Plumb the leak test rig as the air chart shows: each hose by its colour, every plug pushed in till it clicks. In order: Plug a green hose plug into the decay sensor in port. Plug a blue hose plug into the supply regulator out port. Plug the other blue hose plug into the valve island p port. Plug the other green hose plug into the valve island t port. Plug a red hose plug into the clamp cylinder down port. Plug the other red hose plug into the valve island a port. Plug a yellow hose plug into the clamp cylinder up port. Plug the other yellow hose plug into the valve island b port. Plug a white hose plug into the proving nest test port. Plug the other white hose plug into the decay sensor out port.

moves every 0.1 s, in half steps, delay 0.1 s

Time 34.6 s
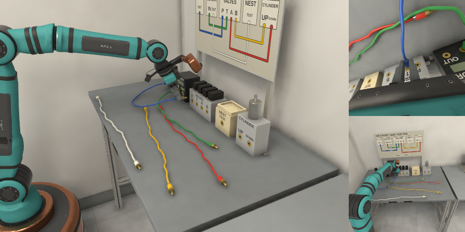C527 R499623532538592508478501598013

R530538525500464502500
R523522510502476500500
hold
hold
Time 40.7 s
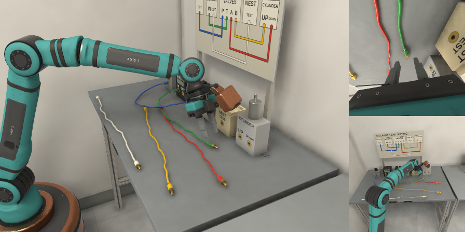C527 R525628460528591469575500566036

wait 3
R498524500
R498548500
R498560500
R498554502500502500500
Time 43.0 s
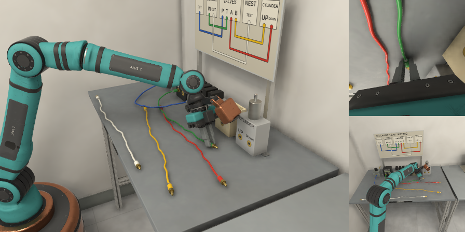C527 R525638460527591468576500565013

R484422517500468500500
R476406538500458500500
R467420569502454500500
R461442593502452500500
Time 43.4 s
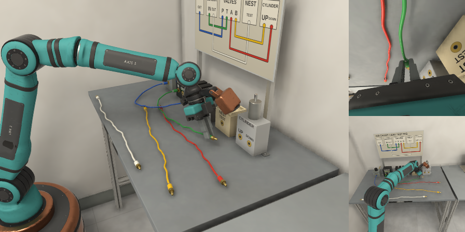C527 R523629462532591473565500576013

R457470608502450502500
R455484614502450502500
R454492616502450502500
R454496616502450500500
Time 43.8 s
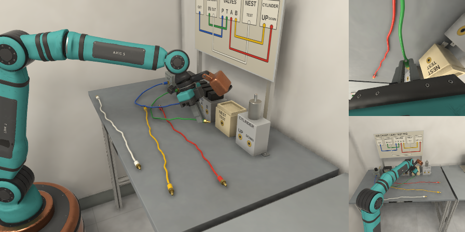C527 R517622478537591482542500591013

R456496616502450500500
R456496616502450500500
R458498616502452502500
R460498617502450502500
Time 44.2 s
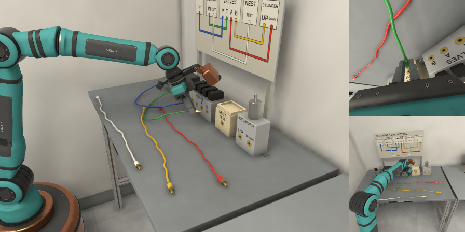C527 R510621496540591493516500599013

R462500617502450502500
R466506617502450502500
R484524605502450502500
R501540589500452502500
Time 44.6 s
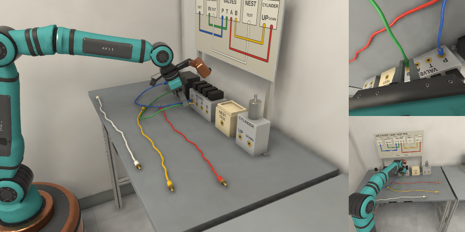C527 R505622515539592504488501599013

R520546560500456502500
R531542535500464502500
R525524514502476500500
R514512505
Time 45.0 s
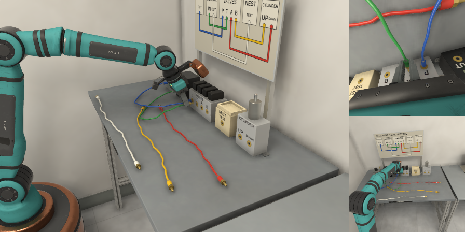C527 R506628526536592513463501593013

hold
hold
hold
hold
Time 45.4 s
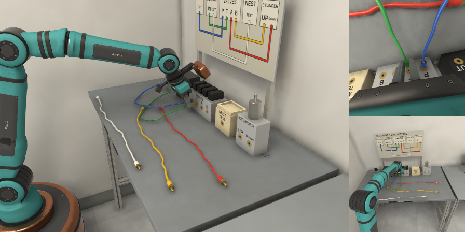C527 R508630527535592516458500591013

hold
hold
hold
hold
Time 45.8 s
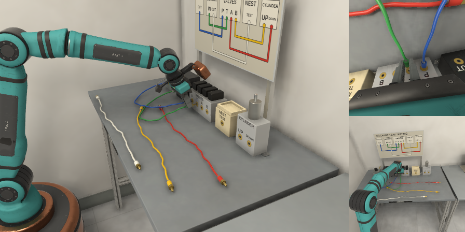C527 R508630527535592516458500591013

R498496500500500502500
R500496502498500504500
R504496502
R508498505
R509498507
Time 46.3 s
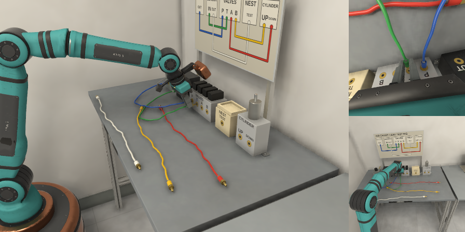C527 R509630527534593516458500591013

R511498507
R511496507
R511496507
R513496507
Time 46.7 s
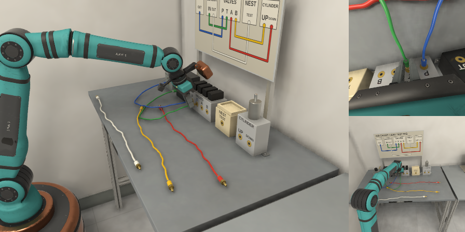C527 R511630528534593515458500591013

R515496508
R515496508
R515498508
R517498510
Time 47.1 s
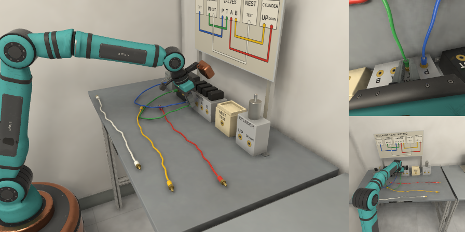C527 R512630529532593515458500591013

R517498508
R512498505
R506498503
R500498500
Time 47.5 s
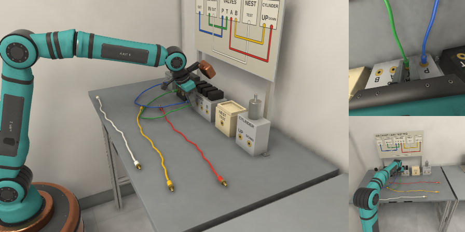C527 R513630529532594515458500591013

R496498500
hold
hold
R496496500
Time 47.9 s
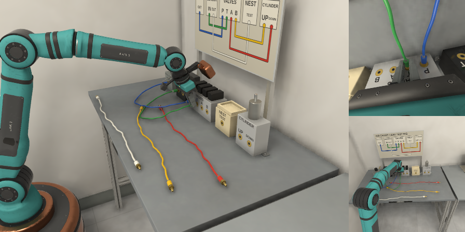C527 R513630529533593515458500591013

hold
hold
hold
hold
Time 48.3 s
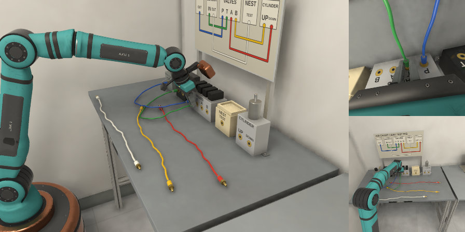C527 R513630529534593515458500591013

hold
hold
hold
hold
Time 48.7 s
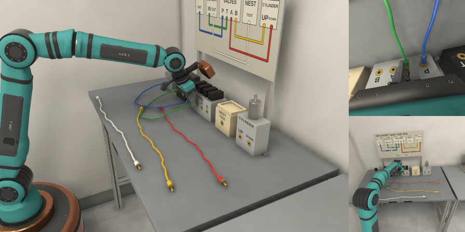C527 R513630529534593515458500591013

hold
hold
hold
R498496500
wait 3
R498498500500500500519
hold
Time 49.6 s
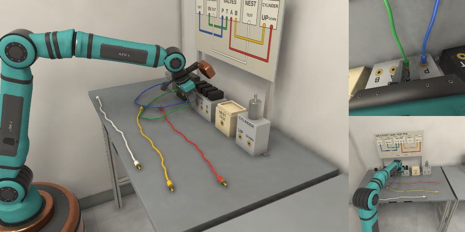C527 R513630529534593515458500591013

hold
hold
R496494500
R493478493
R490458483
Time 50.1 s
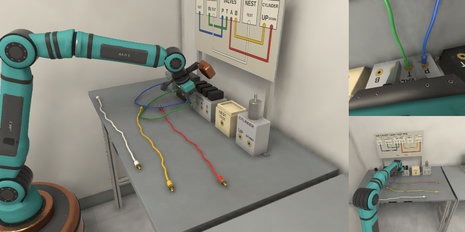C527 R513630529534593515458500591032

R488446455500510498500
R491444425500520498504
R500456400500534498500
R507474384500542498500
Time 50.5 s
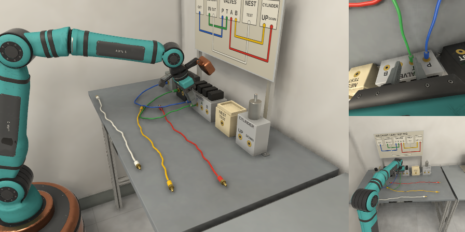C527 R512623523535593514462500593036

R512490379500548498500
R512496375500552498500
R512498375498552498500
R512498375498552498500
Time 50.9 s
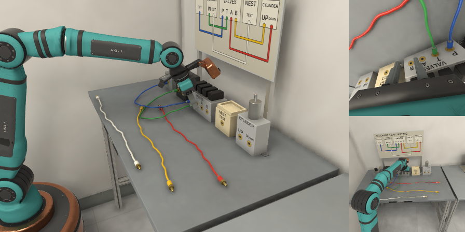C527 R514621505538592506486499599036

R514500375498552498500
R514500375498552498500
R516500375498554498500
R516500375498554498500
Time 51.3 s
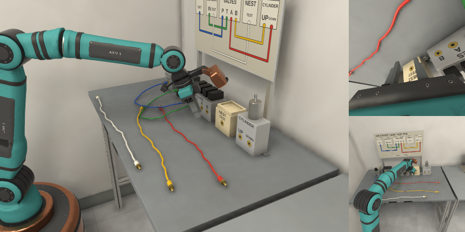C527 R516621484539592495515499599036

R516500375498552498500
R515500373498552498500
R514500375496552498500
R517500373496552500500
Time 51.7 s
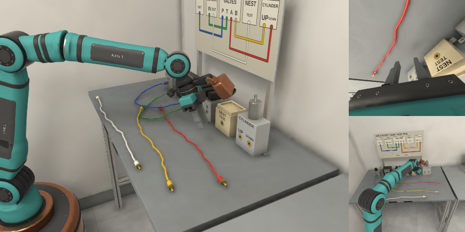C527 R519621464536592484543499590036

R516502375496552500500
R519500373498552500500
R517504373496554498500
R517508373496554498500
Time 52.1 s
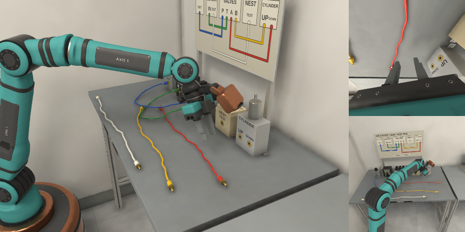C527 R522622444530592473567499574036

R516516375496552500500
R516522379496552500500
R514524395498548500500
R510522417498540500500
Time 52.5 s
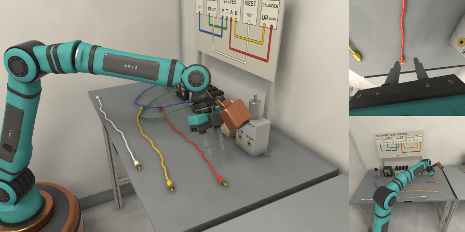C527 R525624424522591465586500552036

R505514446498526500500
R501506472498514500500
hold
hold
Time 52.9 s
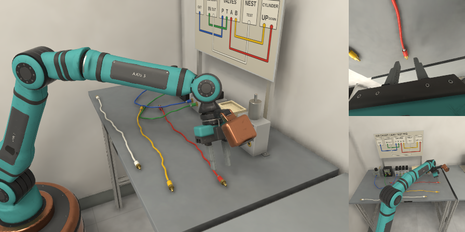C527 R527628413515591461593500536036

R498496500
hold
hold
R498522502
R498546500
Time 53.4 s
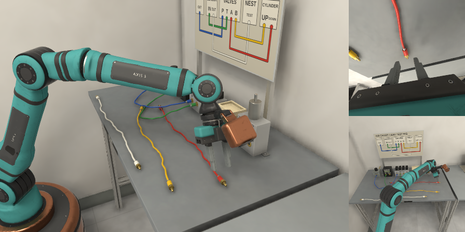C527 R527628412515591461594500535036

R498560500
R498554500
R496532500
hold
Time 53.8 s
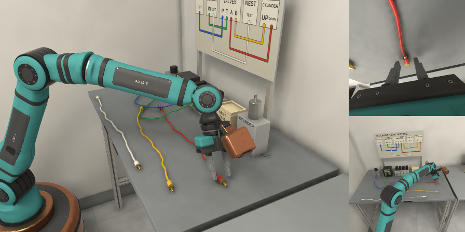C527 R527637412515591461594500535036

R498502502
R498498502
R498498502500502500464
hold
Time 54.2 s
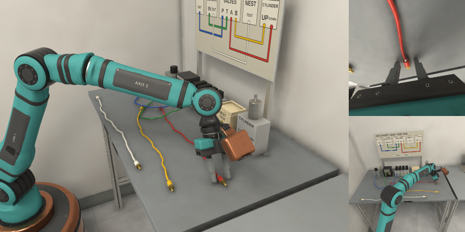C527 R527638412515591461594500535035

hold
hold
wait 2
R501476490500492498500
R505454474501482494500
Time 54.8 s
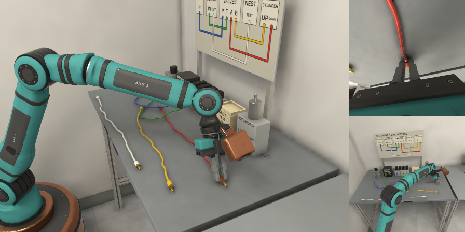C527 R527638412514591461594500534013

R511432447503472492500
R520426422505464490500
R530438398507462491500
R536456381507460489500
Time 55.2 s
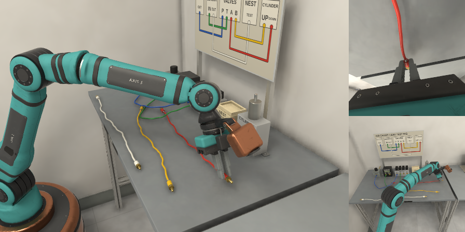C527 R529629403523591465588496548013

R541474371507460489500
R541484367507458489500
R545488368507458491500
R552490377507458491500
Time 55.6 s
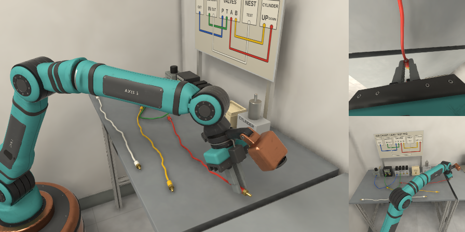C527 R536625383534591476574490566013

R571488411507460491500
R587486456509460491500
R589484515509460493500
R576484564511458493500
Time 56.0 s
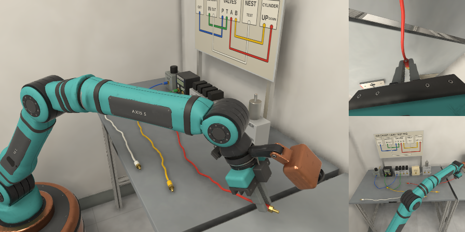C527 R548623370542590489557483581013

R546484599511458495500
R519486616511458495500
R492488624513458495500
R474492624513458495500
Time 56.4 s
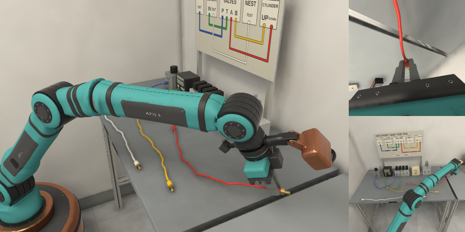C527 R556622384545589504536478591013

R464494625512458497500
R460496625512458499500
R458496624514460501500
R458496624514460501500
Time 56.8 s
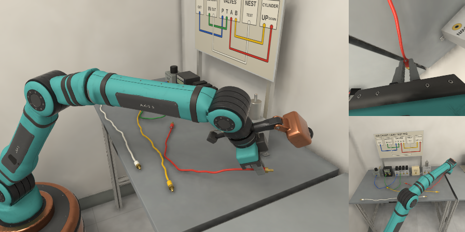C527 R551621404544588520514472595013

R458496624514458501500
R458496624512458501500
R460500623512458503500
R464504623512458503500
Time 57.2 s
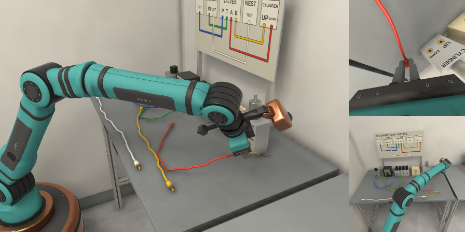C527 R545621423537586535492466594013

R481522613512458503500
R499540594512458505500
R518546566512464505500
R526542539510470505500
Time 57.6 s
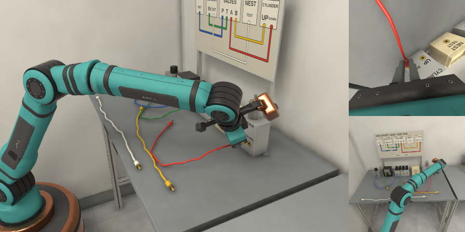C527 R543625440526584547471460587013

R520526520508480503500
hold
hold
hold
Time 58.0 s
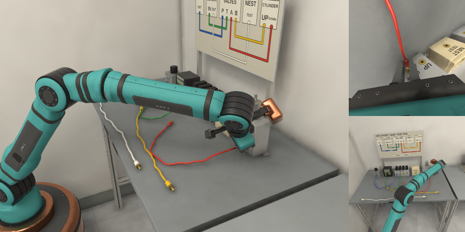C527 R546630444519583553463456582013

hold
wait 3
R500496500500498502500
hold
R504498502498496504500
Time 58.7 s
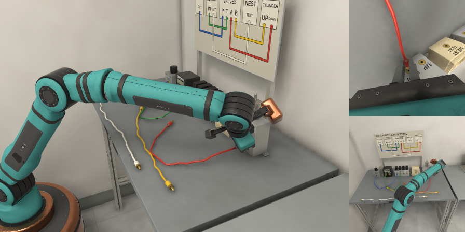C527 R546630444519583553462456582013

R506496505
R509496507
R511496507500500500500
R511498507
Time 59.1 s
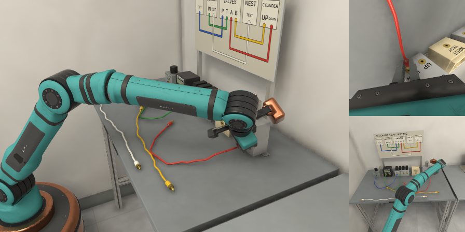C527 R548630444517583553462456581013

R511498507
R511496507
R513496507
R515496508
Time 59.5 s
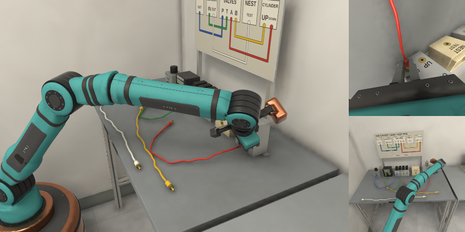C527 R549630445516583553462456581013

R515496508
R517498510
R517498510
hold
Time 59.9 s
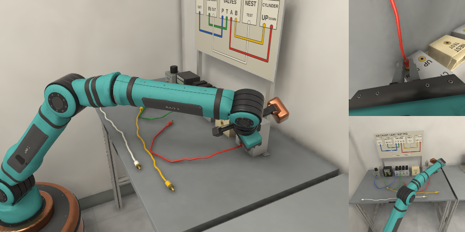C527 R550630445515584553462456581013

R513498507
R498498502500500500500
hold
hold
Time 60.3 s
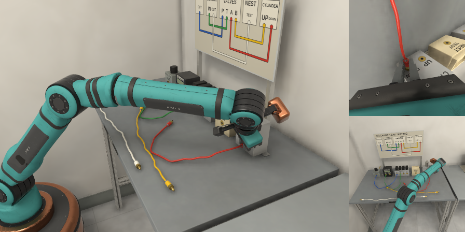C527 R550630445514584552462456581013

R500498504
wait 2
R502498504
R505498507
R509498509
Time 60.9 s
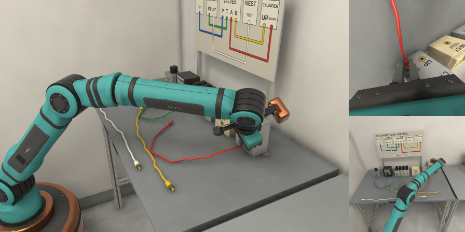C527 R550630445513584552462456581013

R515500512
R517500514
R519500514
R517500512
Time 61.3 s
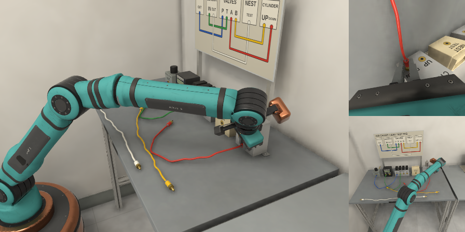C527 R550630445511585552462455581013

R513500509
R509500507
R503500506
R503500506
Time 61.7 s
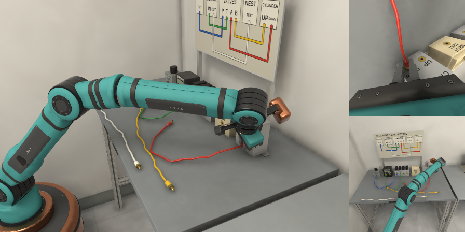C527 R550630445511585552462455581013

R503500506
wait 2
R505500509
R509500511
R515500512
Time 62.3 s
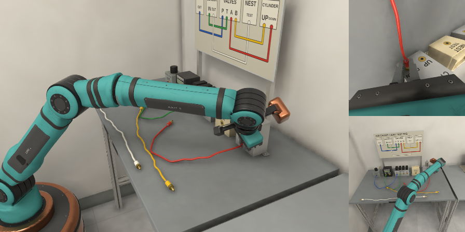C527 R550630445512584552462455581013

R519500514
hold
hold
R513500511
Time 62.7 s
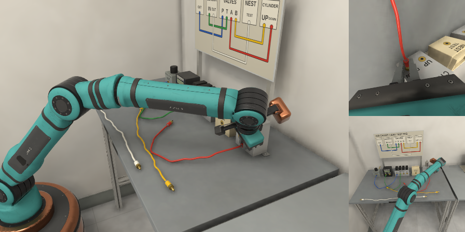C527 R551630445511585552462455581013

R509500509
R503500506
hold
R503498506
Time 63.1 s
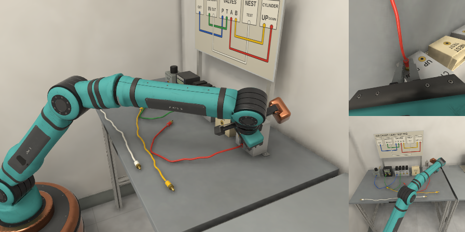C527 R551630445512585552462455581013

hold
hold
R505498509502502496500
R505498509503504492500
R507498509505506488500
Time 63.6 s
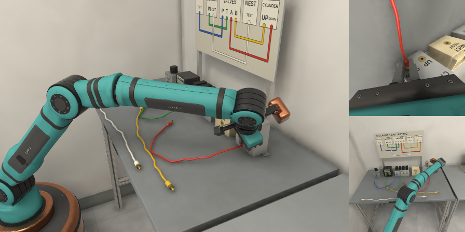C527 R551630446512584552462455581013

R509498509505506486500
R505498509505506488500
R505496507505504490500
R503496506503502494500
